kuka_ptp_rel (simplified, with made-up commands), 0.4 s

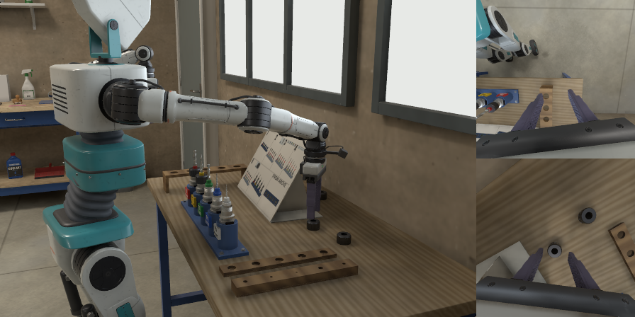R joints 83 27 -104 45 -82 73 -107, 612 -292 61, 0 0 -100, -82 -58 0, 64. L joints 113 84 -93 115 101 -107 -152, 350 410 295, 0 0 -100, 8 100 0, 64. Torso joints 399. Base. Camera -342 -1337 580, 52 82 -24, 84 -54 -1

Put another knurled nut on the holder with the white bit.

R: PTP_REL {A1 -4.24, A2 -3.36, A3 0.34, A4 -6.59, A5 0.02, A6 -2.82, A7 -2.96}
L: PTP_REL {A1 0.02, A2 0.05, A3 0.02, A4 0.07, A5 0.01, A6 -0.02, A7 0.02}
